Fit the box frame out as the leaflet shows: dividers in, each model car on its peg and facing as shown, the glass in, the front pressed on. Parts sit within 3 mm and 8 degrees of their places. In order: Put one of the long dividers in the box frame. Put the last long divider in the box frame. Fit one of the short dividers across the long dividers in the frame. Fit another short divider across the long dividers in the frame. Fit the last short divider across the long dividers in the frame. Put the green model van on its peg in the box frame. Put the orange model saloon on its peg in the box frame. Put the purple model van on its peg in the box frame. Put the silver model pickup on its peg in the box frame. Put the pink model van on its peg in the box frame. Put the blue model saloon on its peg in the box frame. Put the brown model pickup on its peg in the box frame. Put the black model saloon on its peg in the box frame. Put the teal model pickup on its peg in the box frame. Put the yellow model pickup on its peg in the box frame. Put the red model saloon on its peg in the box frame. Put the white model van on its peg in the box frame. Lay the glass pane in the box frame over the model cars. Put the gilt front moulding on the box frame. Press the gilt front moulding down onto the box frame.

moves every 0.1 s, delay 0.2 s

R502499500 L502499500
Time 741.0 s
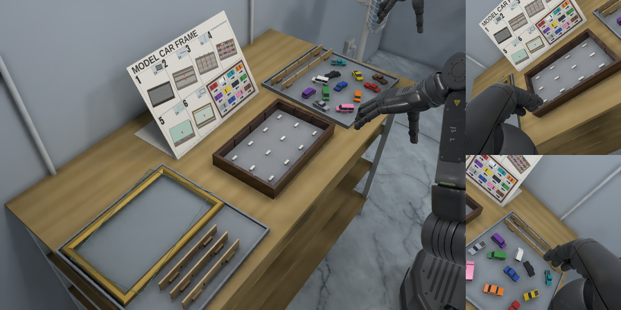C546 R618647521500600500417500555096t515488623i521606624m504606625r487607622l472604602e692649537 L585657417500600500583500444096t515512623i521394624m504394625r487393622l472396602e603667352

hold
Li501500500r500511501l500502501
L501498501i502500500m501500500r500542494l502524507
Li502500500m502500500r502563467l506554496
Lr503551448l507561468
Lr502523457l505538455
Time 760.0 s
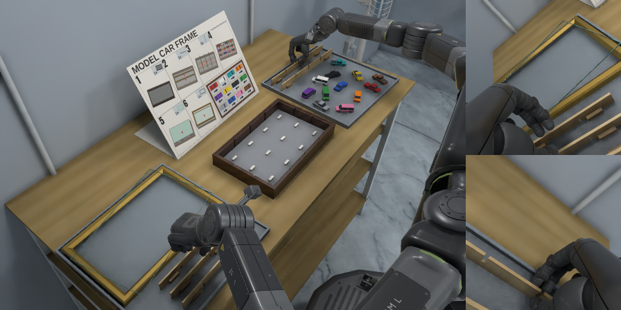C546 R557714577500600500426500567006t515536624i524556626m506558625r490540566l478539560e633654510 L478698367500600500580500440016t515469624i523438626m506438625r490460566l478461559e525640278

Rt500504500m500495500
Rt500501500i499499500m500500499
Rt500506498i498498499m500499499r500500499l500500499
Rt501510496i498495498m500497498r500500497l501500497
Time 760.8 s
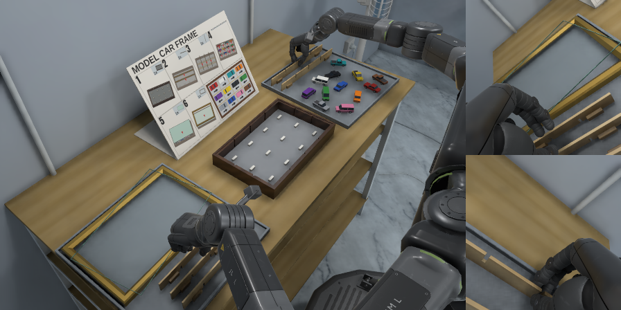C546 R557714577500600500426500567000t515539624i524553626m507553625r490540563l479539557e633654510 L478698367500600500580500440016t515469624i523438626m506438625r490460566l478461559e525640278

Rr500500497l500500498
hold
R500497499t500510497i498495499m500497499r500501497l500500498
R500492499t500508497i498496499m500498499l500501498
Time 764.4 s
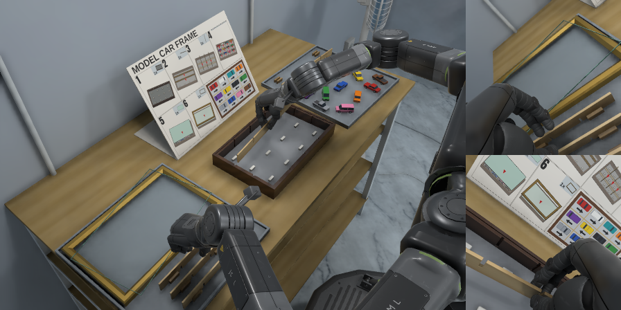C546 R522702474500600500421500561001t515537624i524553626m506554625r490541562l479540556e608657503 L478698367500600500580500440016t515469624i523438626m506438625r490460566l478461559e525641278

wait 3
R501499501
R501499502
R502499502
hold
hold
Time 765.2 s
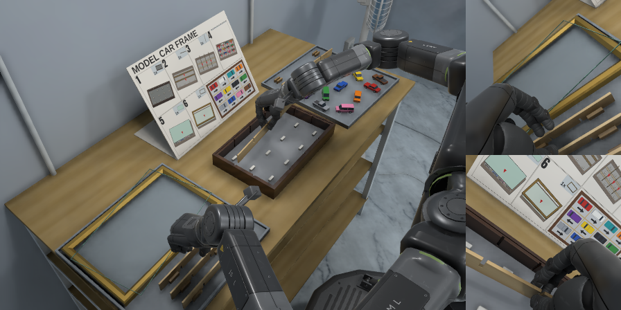C546 R522702474500600500421500561001t515537624i524553626m506554625r490541562l479540556e609657503 L478698367500600500580500440016t515469624i523438626m506438625r490460566l478461559e525641278

hold
R502503499503505500500
R502507498505508501500
R502508498504507501500
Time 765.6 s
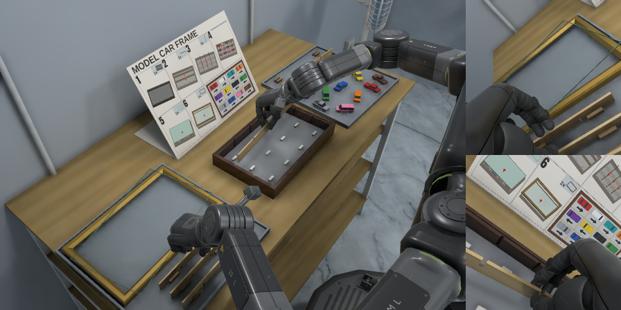C546 R523702474500600501422499563001t515537624i524553626m506554625r490541562l479540556e608657503 L478698367500600500580500440016t515469624i523438626m506438625r490460566l478461559e525641278

R501506500
R501504501
R500502501
R499502500
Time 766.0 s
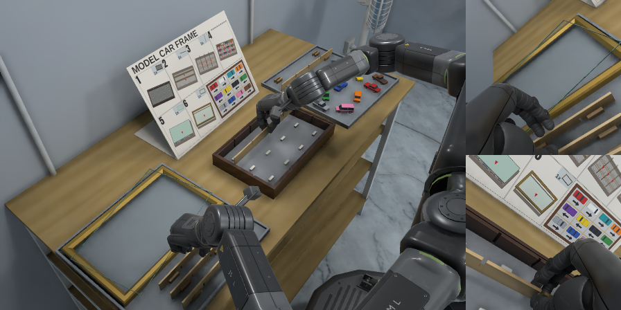C546 R522705474499600505427496568001t515537624i524553626m506554625r490541562l479540556e606659501 L478698367500600500580500440016t515469624i523438626m506438625r490460566l478461559e525641278

hold
R501502499499500500500
hold
R502501500499500501500
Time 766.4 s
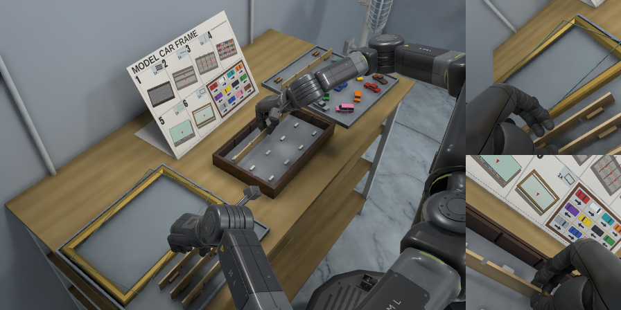C546 R522706474499600504426497568001t515537624i524553626m506554625r490541562l479540556e606659501 L478698367500600500580500440016t515469624i523438626m506438625r490460566l478461559e525641278

R502500500
R502500500
R502500501499500501500
hold
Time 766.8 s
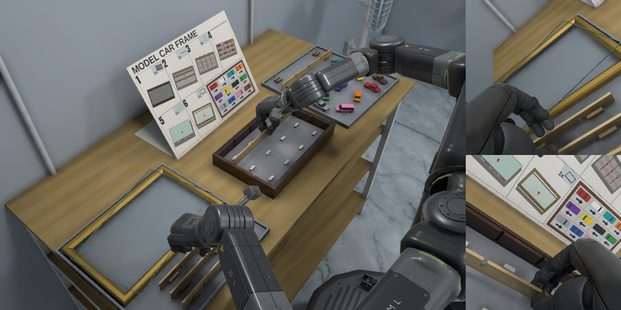C546 R522707474499600503426497568001t515537624i524553626m506554625r490541562l479540556e607660501 L478698367500600500580500440016t515469624i523438626m506438625r490460566l478461559e525641278

R501500501
hold
hold
hold
R502502500t502507498i499496498m500497499
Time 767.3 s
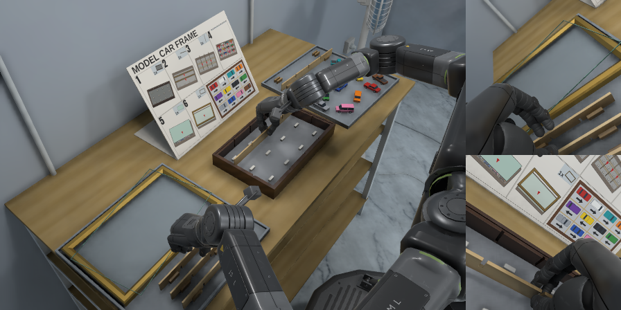C546 R522707474498600503426497568001t515537624i524553626m506554625r490541562l479540556e607660501 L478698367500600500580500440016t515469624i523438626m506438625r490460566l478461559e525641278

R502505500t503511497i498494498m500495498r499501498l500500498
R502507500r500500497
R501508501i499494498m500495498r500500497l501501498
R501509501t502511496m499494497r500501497l501501498
R501509500l500501498
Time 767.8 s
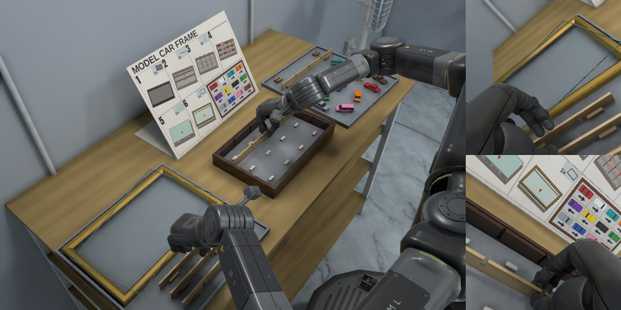C546 R522710474498600503426497568000t515539624i523552626m506554625r490541560l478540554e608662501 L478698367500600500580500440016t515469624i523438626m506438625r490460566l478461559e525641278

R501507500
R501506500m500495498r500501498l500501498
hold
hold
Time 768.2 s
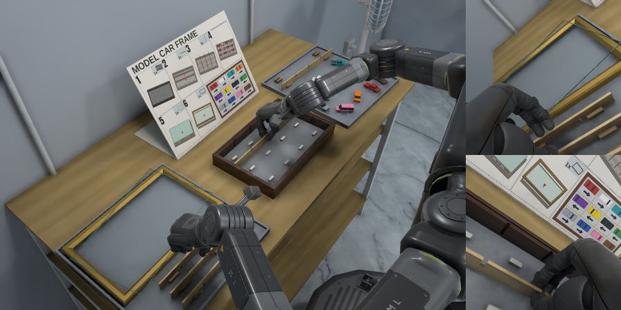C546 R522713474498600503426497568000t515538624i524552625m506554625r490542557l478541552e608663500 L478698367500600500580500440016t515469624i523438626m506438625r490460566l478461559e525641278

hold
Rt501505499i499497499m500498499
R502501500t500499500i500499500m499500500
Ri500501500m500501500
Rt500499500i500502500m500502500
Rt500498500i500502500m500502500
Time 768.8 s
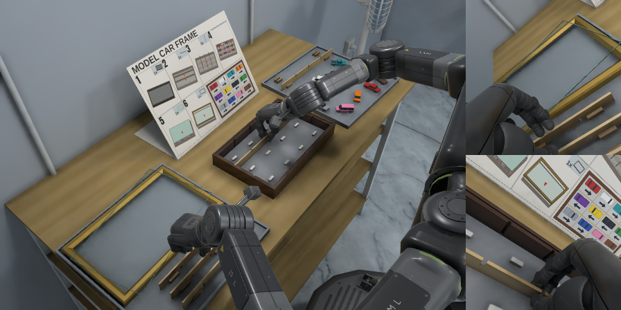C546 R522714474498600503426497568001t515538624i524552626m506554625r490543556l478542551e608663500 L478698367500600500580500440016t515469624i523438626m506438625r490460566l478461559e525641278

R501499501t500497500i500503500m500503500
Rt500494500i500508500m500506500r500499504l500498502
Rt500496500l501498505
Rm500504500r500497504l500499504
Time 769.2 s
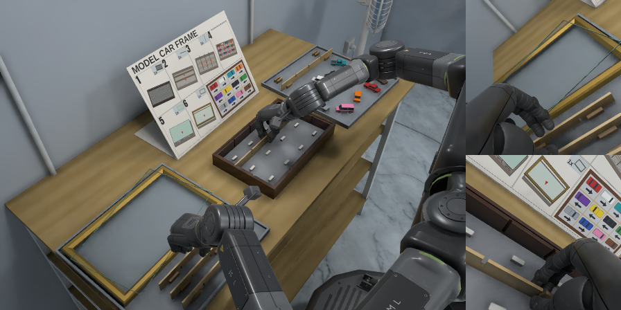C546 R522714474498600503426497568007t515535624i524556626m506557625r490543556l478542551e608664500 L478698367500600500580500440016t515469624i523438626m506438625r490460566l478461559e525641278

Rr500499505l500499503
Ri499501500r500499505
Rl500500502
Rl500500502
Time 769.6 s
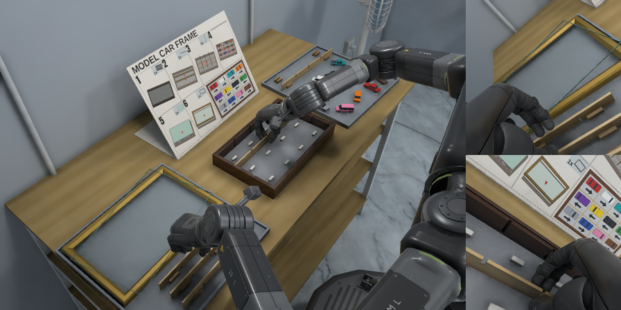C546 R522714474498600503426497568016t515531624i524562626m506562625r490540561l478540555e608664500 L478698367500600500580500440016t515469624i523438626m506438625r490460566l478461559e525641278

R501498500r500500502
Rl500500502
R501497500l501500502
R501494500e499494502
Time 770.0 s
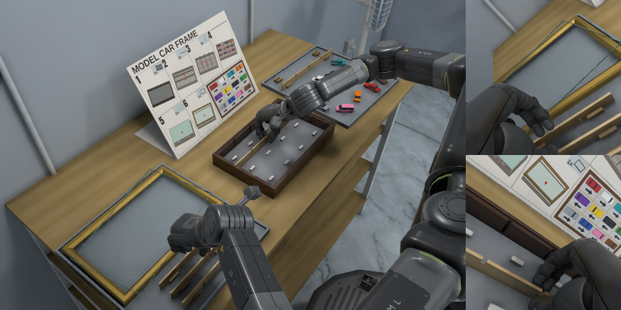C546 R522714474498600503426497568016t515531624i523563626m506562625r490540566l478539558e608664500 L478698367500600500580500440016t515469624i523438626m506438625r490460566l478461559e525641278

R501489500
R502481502
R503472504
R507469514
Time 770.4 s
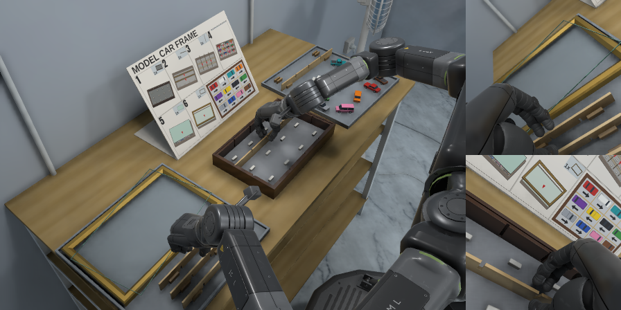C546 R522710474498600503426497568016t515531624i523563626m506562625r490540566l479539559e608661501 L478698367500600500580500440016t515469624i523438626m506438625r490460566l478461559e525641278

R514474528
R521483544
R526492554e544486518
R528497559499500499500
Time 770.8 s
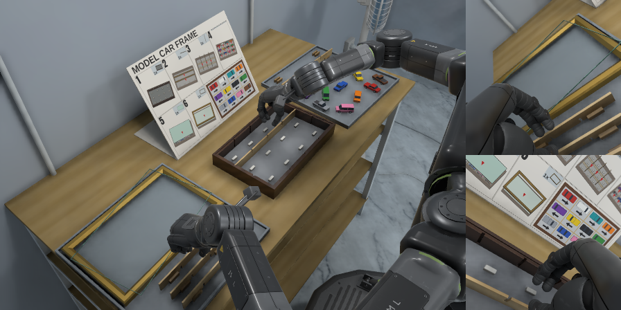C546 R527700484498600503427497568016t515531624i523563626m506562625r490540566l479539559e615656506 L478698367500600500580500440016t515469624i523438626m506438625r490460566l478461559e525641278

R528498560
R528499560
R528499560
R528499559500499500500
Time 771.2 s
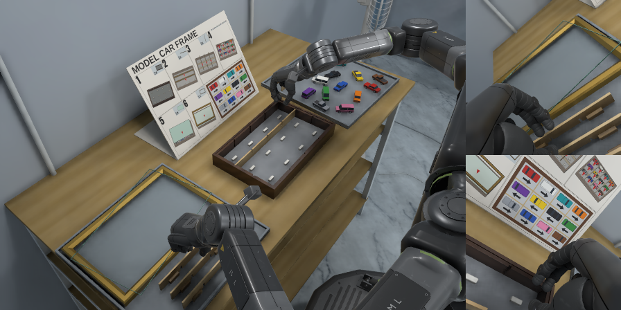C546 R538700507499600502426498568016t515531624i523563626m506562625r490540566l479539559e634652511 L478698367500600500580500440016t515469624i523438626m506438625r490460566l478461559e525641278

R528499560e532489502
R527499560499500500500e526489501
R527499560e522492500
R527499560e516494500
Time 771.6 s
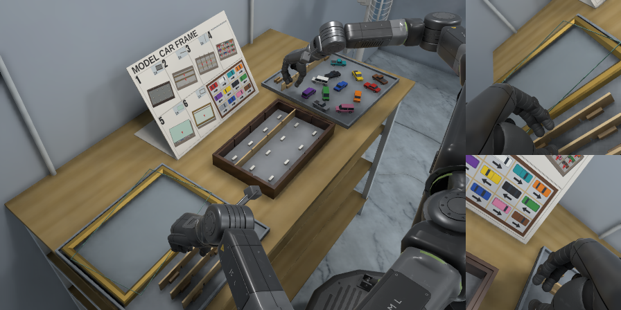C546 R548700531499600501426499567016t515531624i523563626m506562625r490540566l479539559e646648512 L478698367500600500580500440016t515469624i523438626m506438625r490460566l478461559e525640278

R527501560500500500500
R526507558
R526516557
R521520546
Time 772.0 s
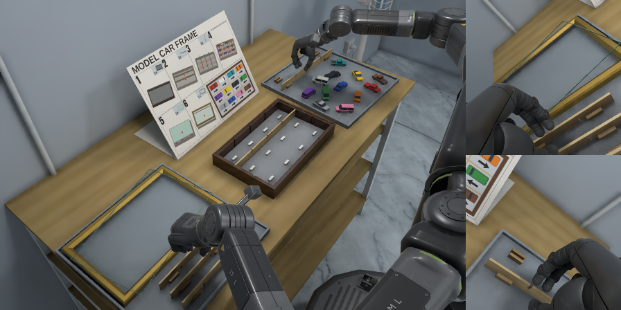C546 R558700552500600500426500567016t515531624i523563626m506562625r490540566l479539559e651646512 L478698367500600500580500440016t515469624i523438626m506438625r490460566l478461559e525641278

R515517531
R508511516
hold
hold
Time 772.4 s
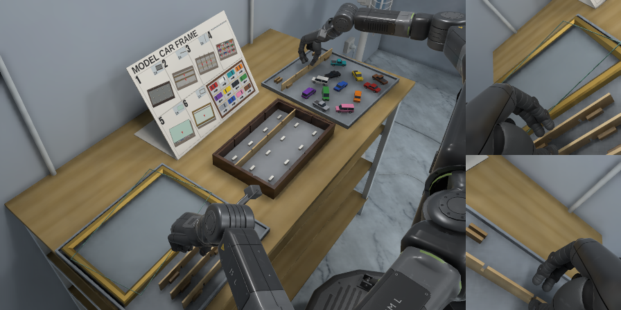C546 R565708569500600500426500567016t515531624i523563626m506562625r490540566l479539559e650648511 L478698367500600500580500440016t515469624i523438626m506438625r490460566l478461559e525641278

R500498499500500499500
hold
hold
hold
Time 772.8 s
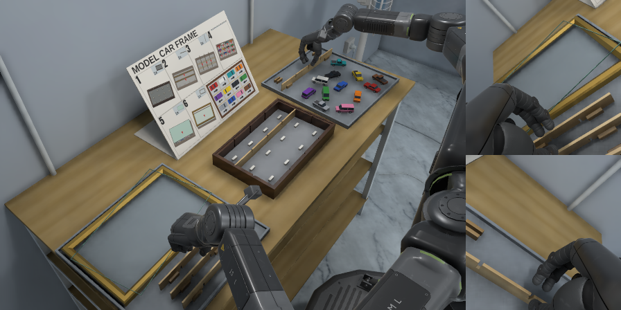C546 R566708570500600500426500567016t515531624i523563626m506562625r490540566l479539559e649649511 L478698367500600500580500440016t515469624i523438626m506438625r490460566l478461559e525641278

hold
R500499499
R500499498
hold
R500499499
hold
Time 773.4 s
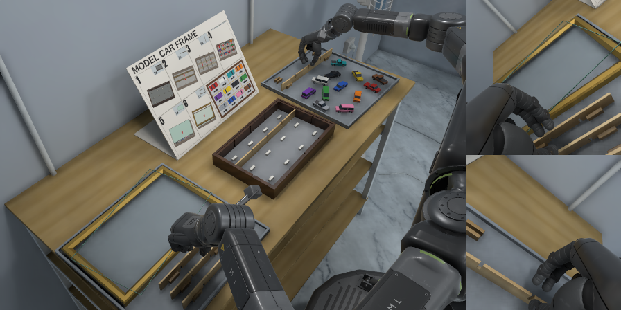C546 R565708570500600500426500567016t515531624i523563626m506562625r490540566l479539559e649649511 L478698367500600500580500440016t515469624i523438626m506438625r490460566l478461559e525641278

hold
R500505499
R500510499
R501513499
R501511500
hold
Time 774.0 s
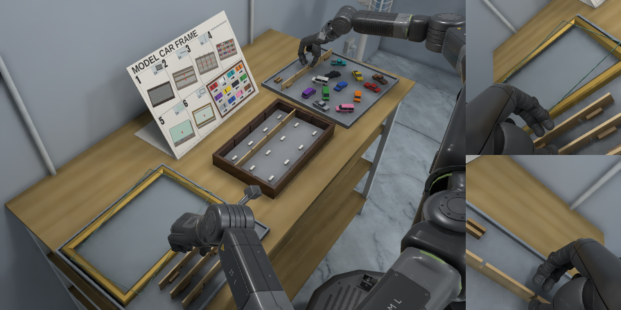C546 R565711569500600500426500567016t515531624i523563626m506562625r490540566l479539559e648650511 L478698367500600500580500440016t515469624i523438626m506438625r490460566l478461559e525641278

hold
R500499499
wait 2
Rt500505500i500494500m500495500
hold
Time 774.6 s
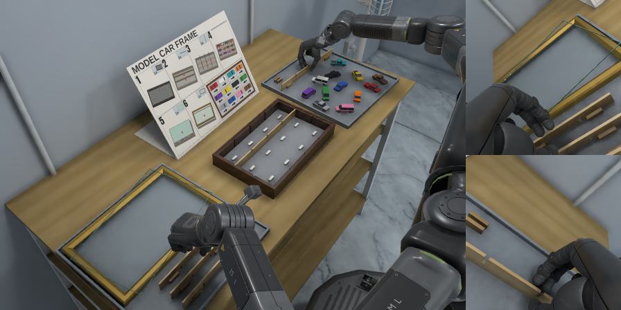C546 R565714570500600500426500567016t515531624i523563626m506562625r490540566l479539559e648651511 L478698367500600500580500440016t515469624i523438626m506438625r490460566l478461559e525641278

Rt500505500i500493500m500495500
Rt500505500i500493500m500495500
Rt500505500i500493499m500495500
Rt500505500i500495499m500495500
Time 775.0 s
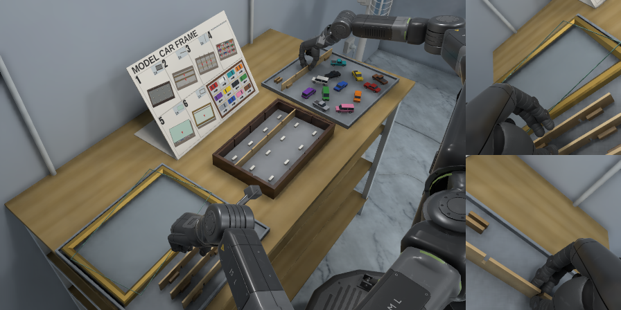C546 R565714570500600500426500567005t515536624i523556626m506557625r490540566l479539559e648651511 L478698367500600500580500440016t515469624i523438626m506438625r490460566l478461559e525641278

Rt500503499m500499499
Rt501508497i499495498m500498498r500500498l500500499
Rt501512495i498493497m500496497r500500497l500500497
Rt501512495
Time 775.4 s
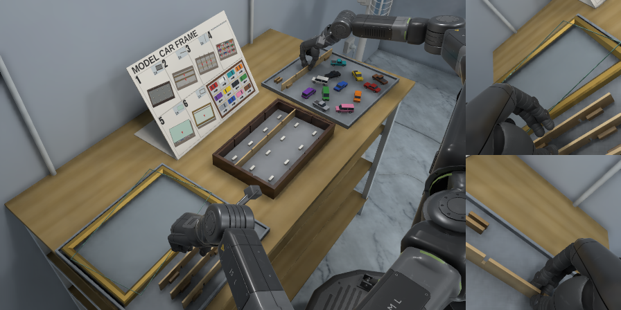C546 R565714570500600500426500567001t515538625i524553626m506554625r490540566l479539559e648651511 L478698367500600500580500440016t515469624i523438626m506438625r490460566l478461559e525641278

Rt501512496i498492498r500500497l501500497
R501498499t501511497i498493498r500500497
R501492499t501508498m499497499l501501498
R501485499t500507498i499495498m499498499r500500497l500500498
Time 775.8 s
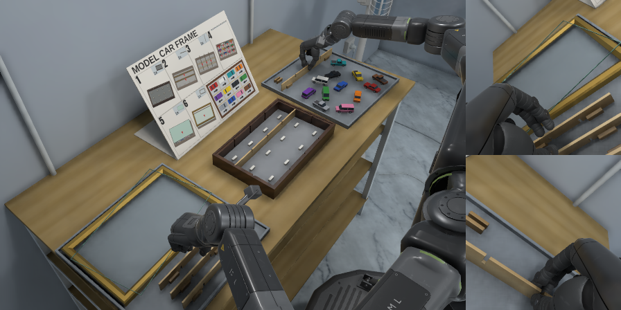C546 R565714570500600500426500567000t515539624i524553626m507553625r491540563l479539556e648651511 L478698367500600500580500440016t515469624i523438626m506438625r490460566l478461559e525641278

R501475499t501507498i500497499m500499500l500500498
R500469498t501507498r499501498l499501499
R496470493t501507498m500501500l500501500
R490477484500499500500t502506498i499500500m500498499r499502500l500500501e501491501
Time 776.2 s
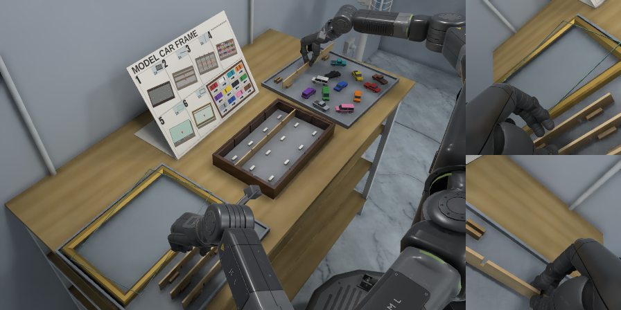C546 R565705569500600500426500567000t514537625i524550626m506554626r490540559l479540553e649648512 L478698367500600500580500440016t515469624i523438626m506438625r490460566l478461559e525641278

R482487472r500501501e499493501
R476494462500499500500r500500502l500499502
R473499455500499500500
R473498452i500499499
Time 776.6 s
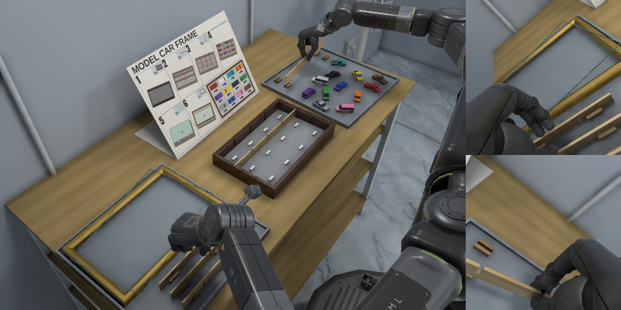C546 R560700562500600500425500567000t514537625i523551626m507554625r490541560l478540554e650646512 L478698367500600500580500440016t515469624i523438626m506438625r490460566l478461559e525640278

R476499451500499500500t502505499r500500501
R478499451
R479499451499499500500
R480499450499498500500i500501500l501500501e485502500
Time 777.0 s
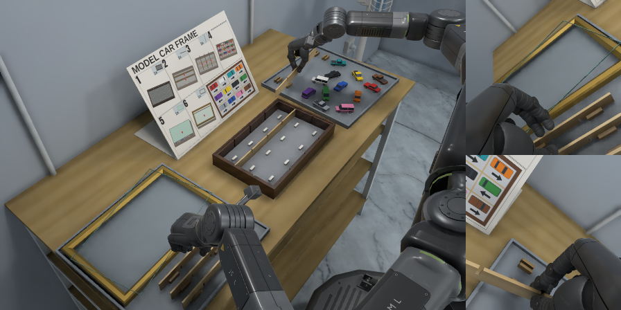C546 R549700541500600501425500566001t514536625i523550625m507554625r490541561l478540556e646648512 L478698367500600500580500440016t515469624i523438626m506438625r490460566l478461559e525641278

R482499449e484501500
R484499449
R486499448500499500500
R488499447
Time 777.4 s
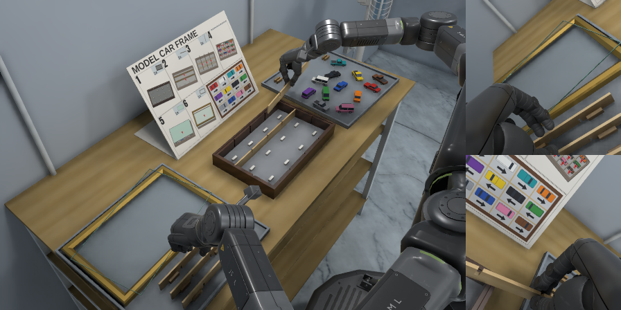C546 R541700521500600500424500564001t514536625i523550626m507554625r490541562l479540556e640649512 L478698367500600500580500440016t515469624i523438626m506438625r490460566l478461559e525641278

R490499448500499500500
R491499447500499500500
R493499447e476504496
R495500446500499500500
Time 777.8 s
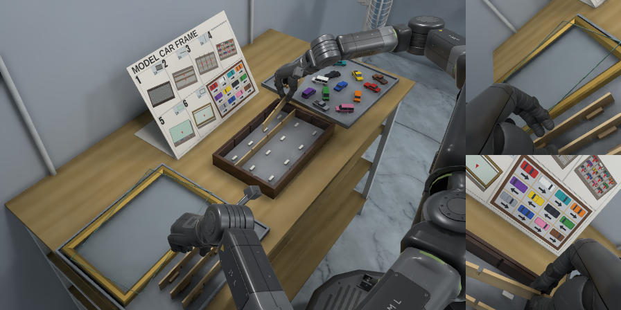C546 R537700500500600500423499564001t514536625i523550626m507554625r490541562l479540556e631652511 L478698367500600500580500440016t515469624i523438626m506438625r490460566l478461559e525641278

R497499447500498500500
R499499447
R500499449
R501500453e471506489
